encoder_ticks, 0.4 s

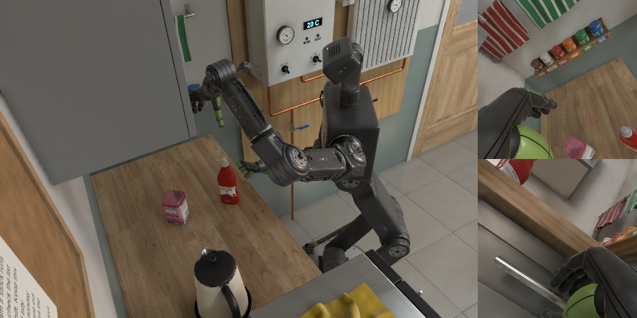R joints 4 4 9 61 128 -63 -129, 497 -146 796, 72 58 -37, 29 23 93, 29, tips 15 25 125, 21 69 125, 4 69 125, -12 70 122, -28 72 109. L joints 131 45 -83 77 114 -89 2, 470 204 1386, 4 -5 -100, -75 66 -7, 96, tips 15 12 123, 21 -106 124, 4 -106 125, -13 -107 122, -28 -104 102. Torso joints 466. Base. Camera 192 1170 2002, 16 -76 -62, -99 -13 -9
2091,2096,2150,2746,3504,1334,585,29,15,25,125,21,69,125,4,69,125,-12,70,122,-28,72,109,3533,2563,1106,2929,3349,1037,2066,96,15,12,123,21,-106,124,4,-106,125,-13,-107,122,-28,-104,102,466,0,0,2048

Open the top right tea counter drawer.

2102,2092,2152,2725,3506,1327,578,29,15,25,125,21,69,125,4,69,125,-12,70,122,-28,72,109,3533,2563,1106,2929,3349,1037,2067,96,15,12,123,21,-106,124,4,-106,125,-13,-107,122,-28,-104,102,466,0,0,2048
